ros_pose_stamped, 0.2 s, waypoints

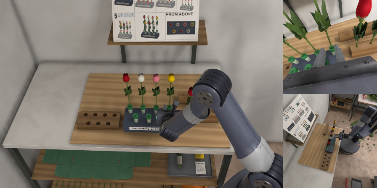R 573 -38 958, 65 -64 -41, -70 -72 1, 28. Base. Camera -80 624 2014, 55 -42 -72, -65 -76 -5
pose: {position: {x: 0.5726, y: -0.0376, z: 0.9582}, orientation: {x: 0.779, y: -0.313, z: 0.503, w: 0.206}}
gripper: {position: 0.0281}
base: {forward: 0.0000, left: 0.0000, turn_left: 0.000}

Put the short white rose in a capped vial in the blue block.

pose: {position: {x: 0.5576, y: -0.0448, z: 0.9558}, orientation: {x: 0.776, y: -0.306, z: 0.511, w: 0.206}}
gripper: {position: 0.0241}
base: {forward: -0.0001, left: -0.0002, turn_left: 0.000}
